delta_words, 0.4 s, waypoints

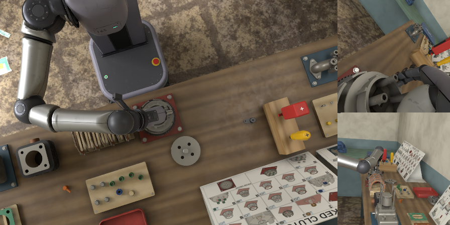R -40 1000 104, 0 100 -1, 96 0 29, 70, tips 13 -1 105, 20 82 106, 5 82 106, -8 36 47. Base. Camera 1122, 0 99 11, 100 0 0

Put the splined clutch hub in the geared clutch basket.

R left 2 away 1 ccw 1 close 15t502533498i499482501m500484499r500500500 B500500500
